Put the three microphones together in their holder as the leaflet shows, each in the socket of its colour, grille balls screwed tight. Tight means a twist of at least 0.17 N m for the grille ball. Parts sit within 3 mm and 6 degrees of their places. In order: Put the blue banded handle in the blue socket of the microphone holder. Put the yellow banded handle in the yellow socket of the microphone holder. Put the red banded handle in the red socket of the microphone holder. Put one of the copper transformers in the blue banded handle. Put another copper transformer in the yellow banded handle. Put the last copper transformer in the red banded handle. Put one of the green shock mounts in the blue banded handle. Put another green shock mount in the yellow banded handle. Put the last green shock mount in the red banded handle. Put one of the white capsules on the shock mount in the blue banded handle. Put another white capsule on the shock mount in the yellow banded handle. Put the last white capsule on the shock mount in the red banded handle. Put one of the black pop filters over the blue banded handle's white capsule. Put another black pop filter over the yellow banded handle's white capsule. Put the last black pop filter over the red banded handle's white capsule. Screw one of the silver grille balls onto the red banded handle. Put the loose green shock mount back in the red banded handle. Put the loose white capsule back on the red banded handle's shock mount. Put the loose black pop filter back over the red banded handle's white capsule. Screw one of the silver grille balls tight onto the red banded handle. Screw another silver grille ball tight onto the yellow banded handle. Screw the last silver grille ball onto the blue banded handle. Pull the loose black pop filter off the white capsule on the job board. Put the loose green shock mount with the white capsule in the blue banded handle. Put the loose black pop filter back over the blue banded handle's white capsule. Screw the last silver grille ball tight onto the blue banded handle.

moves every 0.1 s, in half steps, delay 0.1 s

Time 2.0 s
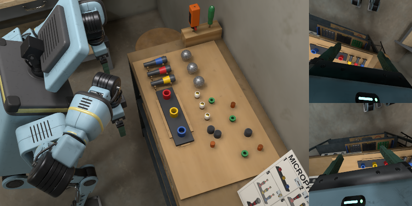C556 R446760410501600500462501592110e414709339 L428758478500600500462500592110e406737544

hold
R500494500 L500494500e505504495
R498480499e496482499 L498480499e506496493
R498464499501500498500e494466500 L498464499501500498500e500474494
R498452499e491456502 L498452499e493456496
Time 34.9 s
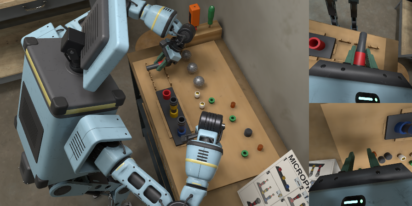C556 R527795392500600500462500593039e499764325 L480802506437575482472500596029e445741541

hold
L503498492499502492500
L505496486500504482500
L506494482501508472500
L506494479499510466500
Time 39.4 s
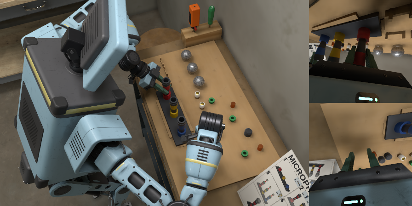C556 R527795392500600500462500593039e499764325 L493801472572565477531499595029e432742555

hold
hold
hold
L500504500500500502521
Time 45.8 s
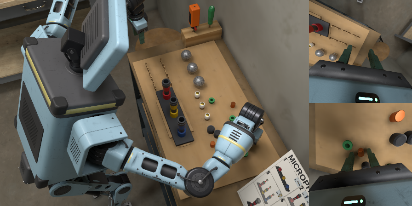C556 R566812409500600500421500562039e514770354 L463771522500600501454500589050e399717565

hold
hold
hold
R500498500
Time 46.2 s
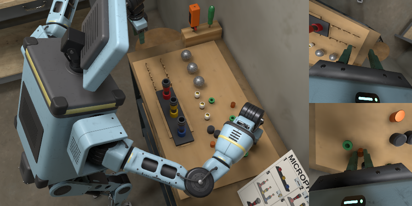C556 R566812409500600500421500562018e514770354 L463771522500600501454500589050e399717565

R500484500
R500468500
R500450500
R500442500
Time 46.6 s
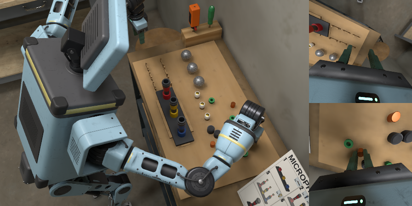C556 R566806409500600500421500562018e515768354 L463771522500600501454500589050e399717565

R500448500
R502462500e506474501
R502478500e502482498
R500492500e500492498 L500500500
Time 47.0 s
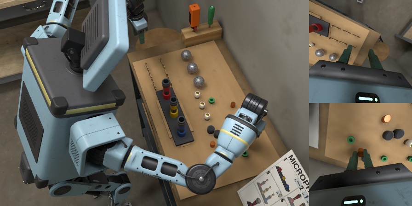C556 R566797409500600500421500562018e516763355 L463771522500600501454500589050e399717565

hold
hold
R481492506e497492490
R461484512500502500500e496484481
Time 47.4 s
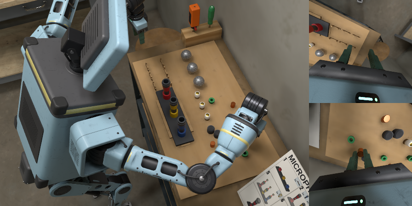C556 R564797410500600500421500562018e516762354 L463771522500600501454500589050e399717565

R440474518500506500500e494476475
R425468523500508500500e494472475
R417466524500506500500e496468480
R415466524500506502500e497468486
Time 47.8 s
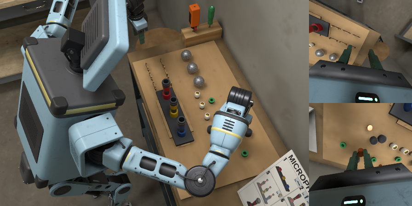C556 R549790415501600500424501565018e515756349 L463771522500600500454500589050e399717565

R415466524500508502500e499468492
R415464526502508502500e502472502
R415464528502508502500e503470508
R415464526500508502500e505468513
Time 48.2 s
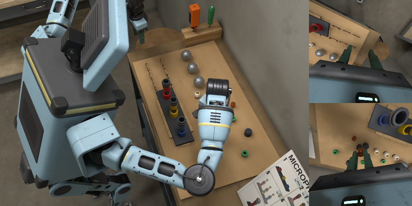C556 R530783420500600500428500570018e515750348 L463771522500600501454500589050e399717565

R415464526500506502500e506468519
R415468526500506502500e506462521
R425470523500506500500e506464523
R440478518500506502500e506478523
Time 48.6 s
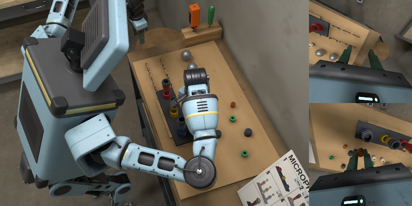C556 R512776426501600500432501573018e516742352 L463771522500600501454500589050e399717565

R463492512e504492517
R483502506e501494506
R494506501
hold
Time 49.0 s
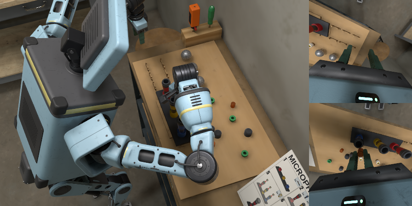C556 R507776427499600500433500574018e517741354 L463771522500600501454499589050e399717565

hold
hold
R497506494
R491512485
R490516483
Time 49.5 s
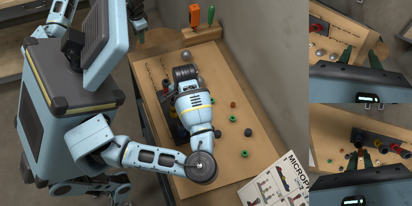C556 R507777427499600500433500574018e516741353 L463771522500600501454500589050e399717565

R491518487
R497516494
R500512500
R500512500
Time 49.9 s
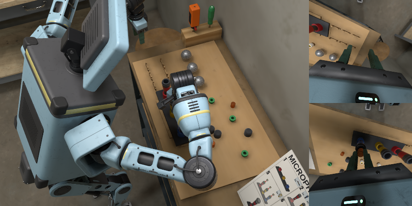C556 R505780424499600500433500574018e516743351 L463771522500600501454500589050e399717565

R500514500
R500518500
R500518500
R500512500
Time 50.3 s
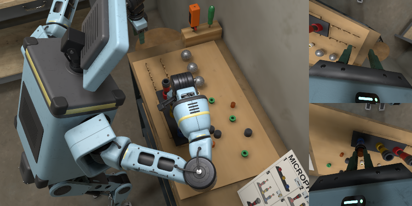C556 R505784424499600500433500574018e516745350 L463771522500600501454500589050e399717565

hold
hold
hold
R500500500500500500520
hold
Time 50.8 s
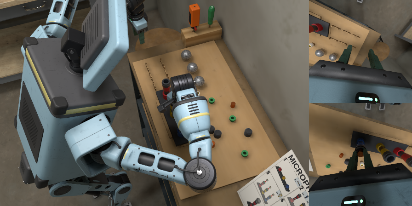C556 R505785424499600500433500574018e516745350 L463771522500600501454500589050e399717565

hold
hold
hold
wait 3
R515490493500504500500
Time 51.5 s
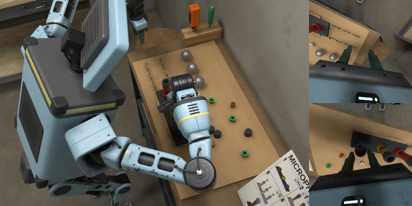C556 R505785424499600500433500574038e516745350 L463771522500600501454500589050e399717565

R534482485500510500500
R561494472500518498500
R584514464500524498500
R592530461500526500500
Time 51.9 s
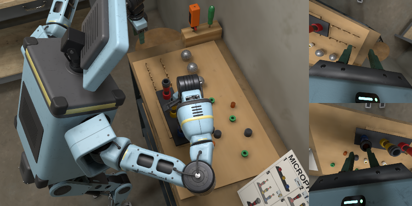C556 R515783420500600500441500580038e513746344 L463771522500600500454500589050e399717565

R586540464500524500500
R571554471500522498500
R555566477500520498500
R532570485500516498500e495518491
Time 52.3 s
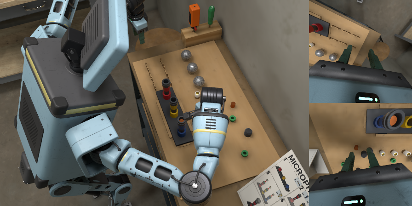C556 R532793413499600500456500590038e511751340 L463771522500600501454500589050e399717565

R513566493500510498500e496514496
R504544498500506498500
R502524500
R500510502
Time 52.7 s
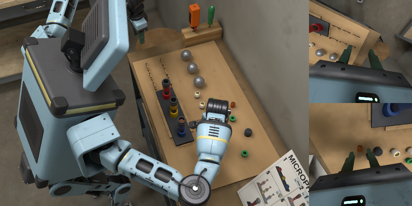C556 R535805411500600500463500593038e510753339 L463771522500600501454500589050e399717565

R500504502
hold
hold
hold
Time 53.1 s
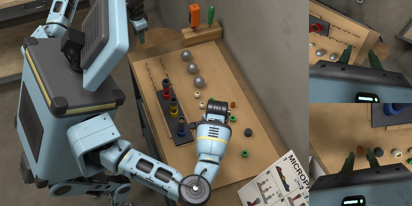C556 R535806411500600500463500593038e510753339 L463771522500600501454500589050e399717565

R502512498
R504526496
R504530496
R502526498
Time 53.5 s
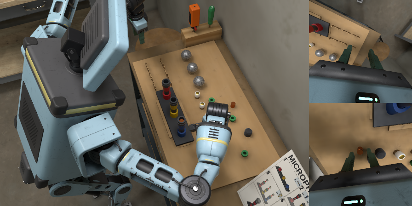C556 R536810411500600500463500593038e510755339 L463771522500600501454500589050e399717565

R500516498
hold
R500500500
R500500500500500500462
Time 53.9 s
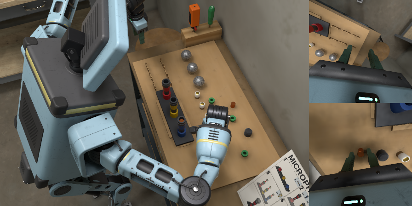C556 R536812411500600500463500593038e510756339 L463771522500600501454500589050e399717565

hold
hold
hold
R500498500
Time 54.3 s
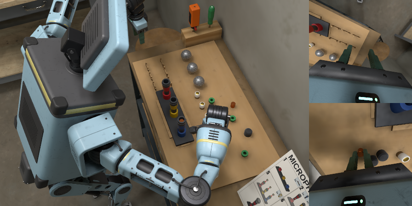C556 R536812411500600500463500593018e510756339 L463771522500600501454500589050e399717565

R500484500
R502468502
R502452502
R500442500
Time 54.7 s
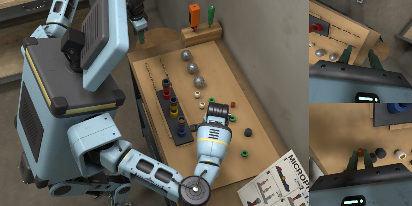C556 R536806411501600500463500593018e510754339 L463771522500600501454500589050e399717565

R500448500
R500460500
R500478500
hold
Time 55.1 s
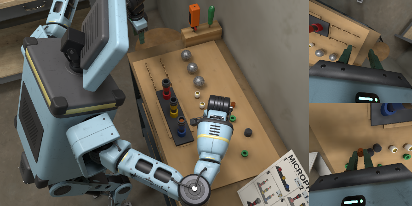C556 R536797411501600500462500593018e510751339 L463771522500600501454500589050e399717565

hold
R486492515
R473482531e512488521
R457472548e517482532
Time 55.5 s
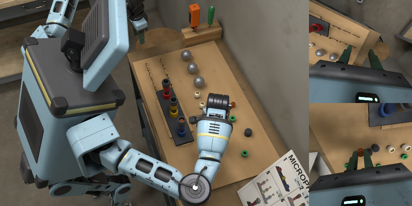C556 R533795414500600500462500593018e512750341 L463771521500600501454499589050e399717565

R446464561
R441460567
R441462567
R439460566
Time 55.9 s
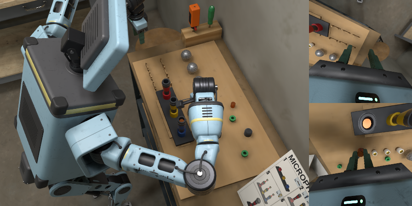C556 R521787428501600500462500593018e517747353 L463771522500600501454499589050e399717565

R439462566
R441460567e515470576
R441462565e511470573
R448468557e505472569
